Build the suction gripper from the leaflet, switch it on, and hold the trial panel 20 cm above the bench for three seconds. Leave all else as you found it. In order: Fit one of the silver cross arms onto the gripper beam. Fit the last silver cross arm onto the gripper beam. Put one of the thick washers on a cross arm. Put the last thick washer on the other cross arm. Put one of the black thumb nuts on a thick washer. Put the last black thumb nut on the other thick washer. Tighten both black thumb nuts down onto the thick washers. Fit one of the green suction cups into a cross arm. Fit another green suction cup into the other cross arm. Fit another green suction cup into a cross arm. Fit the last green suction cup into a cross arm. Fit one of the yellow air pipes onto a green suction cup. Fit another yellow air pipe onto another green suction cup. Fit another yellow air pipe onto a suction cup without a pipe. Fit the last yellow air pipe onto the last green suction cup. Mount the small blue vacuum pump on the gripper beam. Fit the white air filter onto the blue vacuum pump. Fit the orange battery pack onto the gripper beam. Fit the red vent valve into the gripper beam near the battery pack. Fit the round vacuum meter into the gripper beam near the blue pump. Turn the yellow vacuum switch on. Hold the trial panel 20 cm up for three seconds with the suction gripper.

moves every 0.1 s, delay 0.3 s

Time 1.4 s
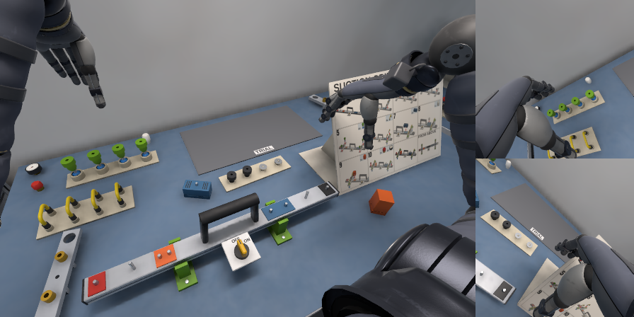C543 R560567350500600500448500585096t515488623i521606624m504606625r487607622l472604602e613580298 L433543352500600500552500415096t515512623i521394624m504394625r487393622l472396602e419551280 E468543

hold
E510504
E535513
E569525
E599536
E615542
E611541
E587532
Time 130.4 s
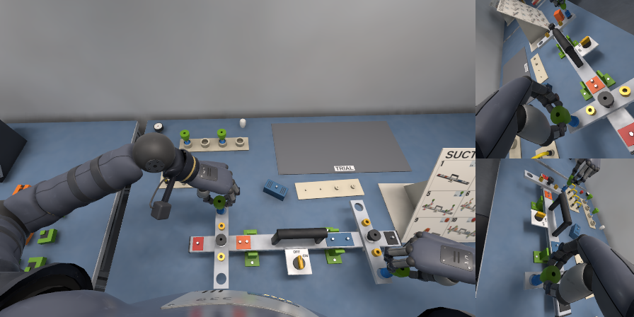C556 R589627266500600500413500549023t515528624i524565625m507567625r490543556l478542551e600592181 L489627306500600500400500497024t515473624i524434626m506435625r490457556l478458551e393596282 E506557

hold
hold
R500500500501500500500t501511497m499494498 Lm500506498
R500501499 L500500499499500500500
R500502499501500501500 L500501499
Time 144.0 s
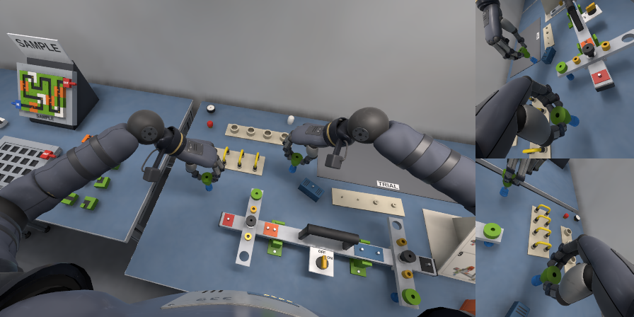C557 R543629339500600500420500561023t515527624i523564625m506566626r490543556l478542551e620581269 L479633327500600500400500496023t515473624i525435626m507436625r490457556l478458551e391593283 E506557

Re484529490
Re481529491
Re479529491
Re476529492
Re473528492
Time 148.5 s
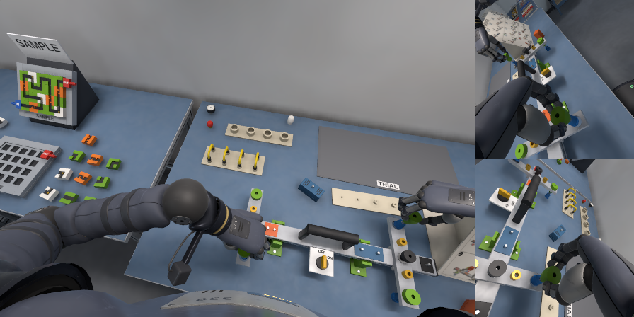C556 R608629295501600503412500547023t516527624i523564624m506565625r490543556l478542551e618594209 L505629277501600501402500522023t515473624i524435626m505436625r490457556l478458551e407607283 E506557

hold
hold
R499500500500500501500t502511497i499496498m500493497 L499500500
L498500501499500499500
R500502501499500501500 L499502501499500498500
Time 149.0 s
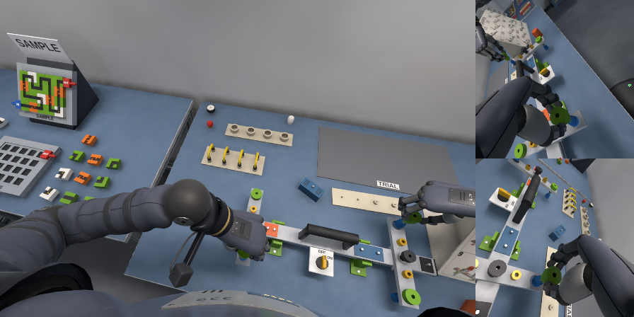C556 R608629295501600503412500547023t514527624i524563625m506566626r490543556l478542551e618594209 L505628277498600501402498522023t515473624i524435626m505436625r490457556l478458551e408607283 E506557

R500504500 L499504500
R500505500 L499506500
R500506500 L500506500
R500506500 L500506499
R500506500 L500507500
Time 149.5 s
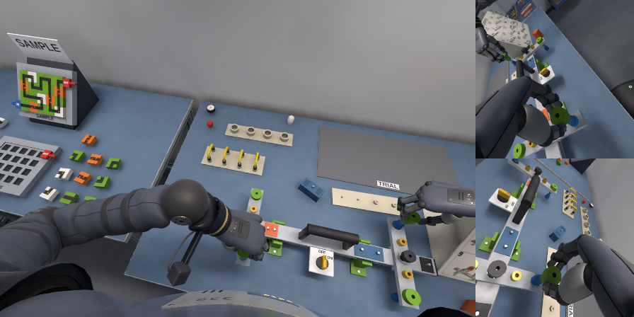C556 R608630295500600502412499547023t516527624i523563624m506565625r490543556l478542551e618594210 L504629277500600500402500522023t515473624i524435626m505436625r490457556l478458551e406607282 E506557

R500505500 L499507500
R499505500 L500506500
R499505499 L500505500
R500505499 L500505500
R500505500 L500506500
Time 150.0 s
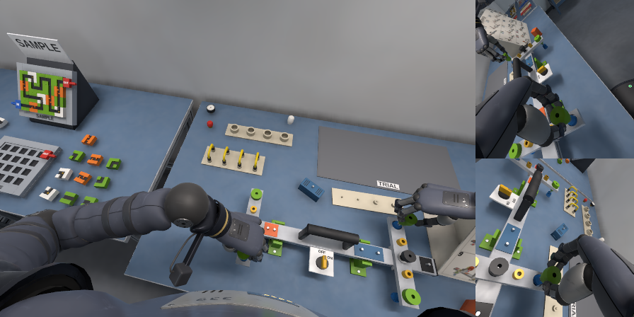C556 R608633295500600502412499547023t516527624i523563624m506565625r490543556l478542551e618595209 L504633277500600500402500522023t515473624i524435626m505436625r490457556l478458551e406607281 E506557

R500505500 L500506500
R500506500 L499506500
R500506500 L499505500
R500505500 L500505499
R500505500 L500505500
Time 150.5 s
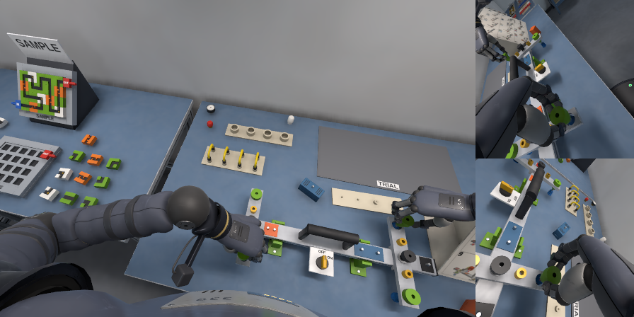C556 R608636295500600502412499547023t516527624i523563624m506565625r490543556l478542551e617595209 L504636277500600500402500522023t515473624i524435626m505436625r490457556l478458551e405607280 E506557

R500505500 L500506500
R500505500 L500506500
R500505500 L500506500
R500506500 L500505500
R500506500 L500505500
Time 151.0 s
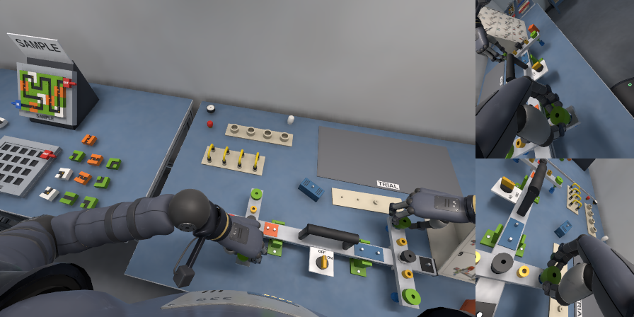C556 R608639295500600502412499547023t516527624i523563624m506565625r490543556l478542551e616596209 L504639277500600500402500522023t515473624i524435626m505436625r490457556l478458551e404607278 E506557

R499505500 L499506500
R499505500 L499506500
R500505500 L499506500
R500505500 L500506500
R500505500 L500506500
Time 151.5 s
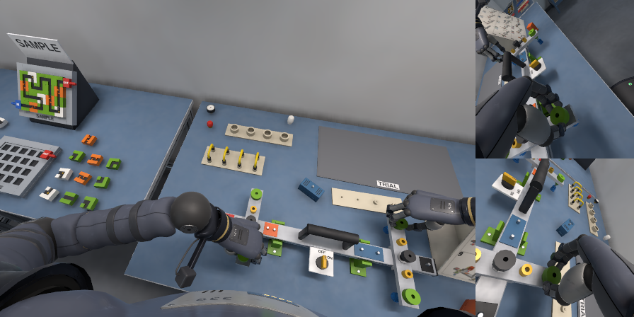C556 R608642295500600502412499547023t516527624i523563624m506565625r490543556l478542551e615597209 L504642277500600500402500522023t515473624i524435626m505436625r490457556l478458551e404608277 E506557

R500504500 L499504500
Rt500512497m500493498
Rt500514496i499495499m500492497 L499503500
Rt500516496i499494499m500491497
Rt501517496
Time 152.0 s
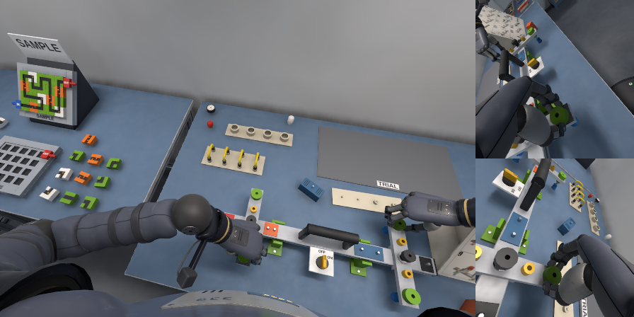C556 R609644295500600502412499547022t516527624i523563624m506565625r490543556l478542551e615598210 L505644277501600500402501522023t514472624i524434626m505435625r490457556l478458551e404608277 E506557

Rt500509498i500497499m500495498 Lt501491498i499506499m500504499
Rt500499500i500500499m500500501 L500502500t500501500i500501500m500501500
R500501500t500498500i500502500m500502500 L500501501t500502500i500499500m500498500
R500500500t500497500i500503500m500503500 L499501501t500502500i500497500m500497500
R500495499t500497500i500504500m500504500 L499495501t500503500i500496500m500496500
R499486499t500493500i500508500m500510500r500499502l500499501 L499486500t500507500i500491499m500491500r500501502l500501501
R493478503t499494500i500508501r500500504l500499503 L498477506t501507500i499492499m501491500r500503504l501502505
R483476511500499500500i500507501r500499504l500499503 L495474517r500501505l500501504
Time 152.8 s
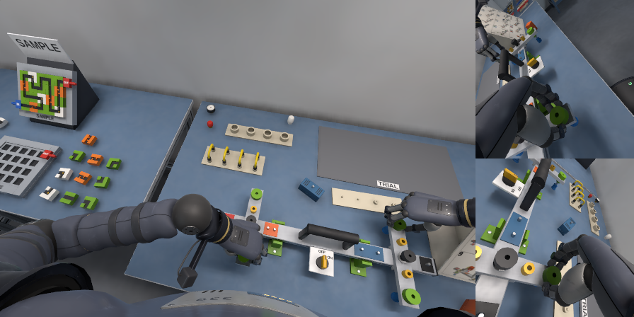C556 R608644295500600502412499547026t516524624i524565624m505567625r490543556l478542551e615598209 L504644277500600500402500522027t514475624i524432626m505434625r490457556l478458551e404608277 E506557

R471478520500498500500t499506501i500496501m501491501r500498508l501498507 L490476532t501494500i500508500m501506500r500501508l501502507
R460482529500498500500t499511500i500490500m501489500 L486482546t500491500i500511500m500512500
R452486533500497500500t500502500i500499500m500499500 L483488555t500493500i500508500m500507500r500501504
R447490533500496501500t500508499i500497499m500499499r500500501 L482492558499501500500t500495499i500500499m500501499r500500501
R446494532500495501500t500502500i500497500m500497500e488516545 L482496558t500500501i500503500m500502500
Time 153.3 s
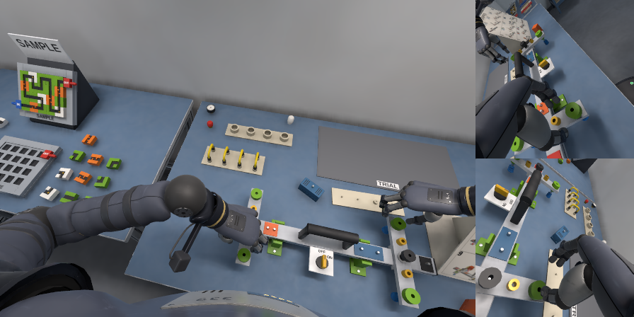C556 R602634299500600502411499546040t515519624i524573625m506574625r490541562l478540555e617596214 L502633284500600501402500522040t515480624i524425625m506425625r490459562l478460556e403604283 E506557

R447497533500495500500t500503500e481519548 L483499558t500498500
R448499534500495500500i500501500m500499500e477517549 L483501559t500498501
R449500535500496501500t501509498i499497499m500497499r500500499l500500499e474515549 L483502559t500494499m500503499l500499500
R448501536500496501500t500501500i500499500m500499500r500500501l500500501e470512549 L483503559t500499500m500501500
R447501536500495500500t500503500i500497500m500498500r500499500l501500500e467509548 L484505557
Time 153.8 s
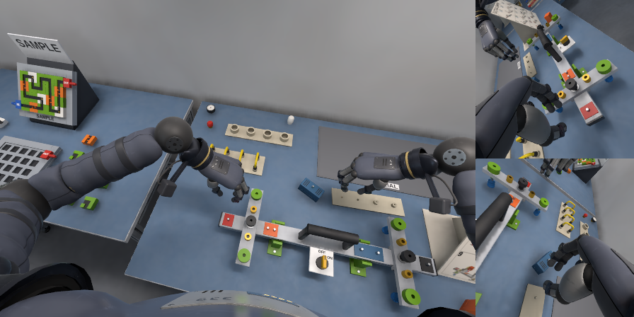C556 R575630317500600501408500539023t515528624i524565625m506566625r490541566l479539559e614603236 L493630314500600499403500523024t515473624i524435625m506435625r490460566l479461559e399594292 E506557

R447502535501495500500t500508498i500495499m500495499r500500497l500501498e464506546 L484508556
R448506534501495500500t500498500i500501500m500500501r499500500l500501500 L483513555m500499500
R448509533500496500500t500496501m500502501r500500501l500500501 L483518552501500500500
R449511533500496500500 L484523545
R452516531501497501500m500501500 L489525531
